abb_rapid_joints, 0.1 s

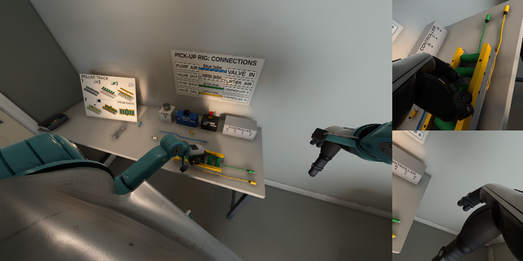R joints 70 31 -57 122 44 -108 68, 458 -115 347, 0 0 -100, 100 0 0, 96, tips 15 -12 123, 21 106 124, 4 106 125. L joints -7 21 -5 117 -155 67 173, 384 238 74, 1 -1 -100, -93 36 -1, 34, tips 16 -22 125, 24 -71 125, 7 -71 125. Torso joints 410. Base. Head 35 47. Camera 102 46 667, 56 39 -73, 57 -82 0
T_ROB_R: MoveAbsJ [70.1,30.7,-57.1,121.6,43.6,-107.7,67.8], vmax, fine, tool0;
T_ROB_R: g_MoveTo 96.0;
T_ROB_R: Set_thumb [15.0,-12.0,123.1];
T_ROB_R: Set_index [21.2,105.6,124.3];
T_ROB_R: Set_middle [4.0,106.3,125.3];
T_ROB_L: MoveAbsJ [-6.8,21.2,-4.7,117.4,-154.8,66.7,172.8], vmax, fine, tool0;
T_ROB_L: g_MoveTo 34.1;
T_ROB_L: Set_thumb [15.6,-22.1,124.6];
T_ROB_L: Set_index [23.6,-71.1,125.0];
T_ROB_L: Set_middle [6.6,-71.3,125.3];
Set_torso [410.3];
Set_base [0.0,0.0,0.0];
Set_head [35.1,47.0];

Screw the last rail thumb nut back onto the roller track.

T_ROB_R: MoveAbsJ [70.1,30.5,-57.2,121.5,43.5,-107.8,67.9], vmax, fine, tool0;
T_ROB_L: MoveAbsJ [-7.6,16.3,-2.5,117.9,-159.4,68.4,172.5], vmax, fine, tool0;
T_ROB_L: g_MoveTo 34.6;
T_ROB_L: Set_thumb [15.5,-22.2,124.6];
T_ROB_L: Set_middle [6.8,-70.9,125.2];
Set_base [0.0,0.1,0.0];
